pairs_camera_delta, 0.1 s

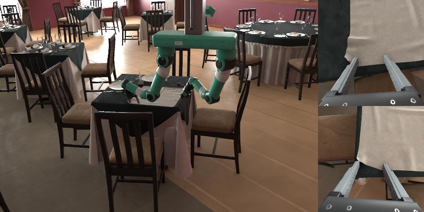R 146 -18 2394, -49 70 52, 31 -42 85, 60. L -205 -36 2463, 19 53 82, 95 9 -28, 66. Base. Camera 1757, -4 -91 -42

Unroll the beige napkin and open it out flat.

R: position x=-2 y=-12 z=-9 rotation rx=-0.3 ry=+0.2 rz=-0.3 grip=-9 | L: position x=-4 y=-13 z=-5 rotation rx=-0.4 ry=-1.6 rz=-1.2 grip=-10
